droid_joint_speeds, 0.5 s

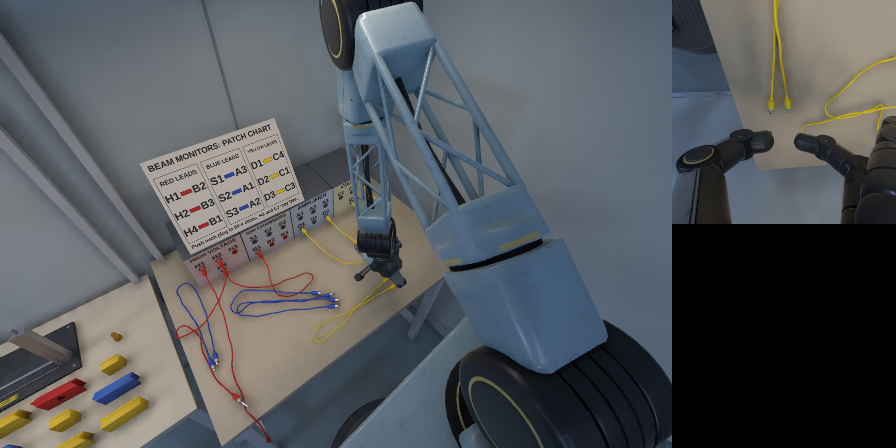R joints 16 59 -6 131 35 -24 -46, 457 -260 111, 5 -36 -93, 99 -10 9, 24, tips 0 -24 158, 30 124 158, 0 23 160, -30 122 160. Torso joints 816. Camera 142 217 952, 51 -42 -75, -64 -77 0

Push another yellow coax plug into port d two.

[0.03, 0.00, 0.01, 0.04, -0.05, -0.02, 0.06, 0.84, 0.000, 0.000, 0.000, 0.000, 0.000, 0.000, 0.000, 0.000, 0.000, 0.000, 0.000, 0.000, 0.000]
